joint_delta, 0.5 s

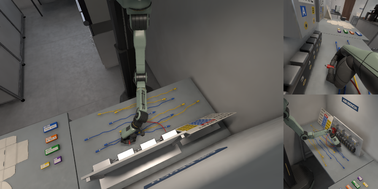R joints 30 21 81 -33 -76 93, 593 -406 910, 40 -12 -91, -39 -92 -5, 0, tips 21 43 127, 25 68 130, 8 53 84, -13 49 75. Torso joints 739. Base. Camera 796 -404 1968, -42 24 -87, 51 86 -1

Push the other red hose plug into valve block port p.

R431450724509358410501t504520489i504480487m500500493r500501495 B500500500
